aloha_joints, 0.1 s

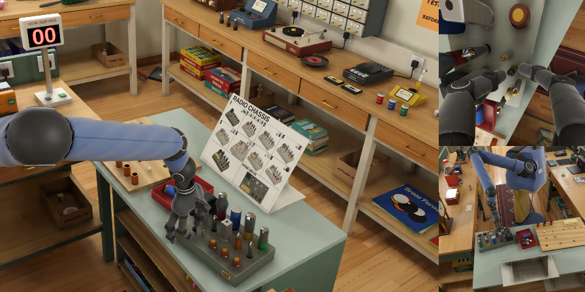R joints 51 142 -82 118 -46 15 -65, 152 -872 81, 21 -11 -97, -77 59 -24, 46, tips 0 -22 176, 15 21 178, -15 72 178. Torso joints 606. Base. Camera -1026 -981 1127, 85 3 -53, 8 -99 6
[0.889, 2.473, -1.426, 2.061, -0.796, 0.261, -1.140, 0.30, 0.000, -0.022, 0.176, 0.015, 0.021, 0.178, -0.015, 0.072, 0.178, 0.606, 0.000, 0.000, 0.000]

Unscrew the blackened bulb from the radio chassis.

[0.890, 2.454, -1.386, 2.094, -0.869, 0.160, -0.732, 0.30, 0.000, -0.022, 0.176, 0.015, 0.020, 0.177, -0.015, 0.072, 0.178, 0.605, 0.000, 0.000, 0.000]
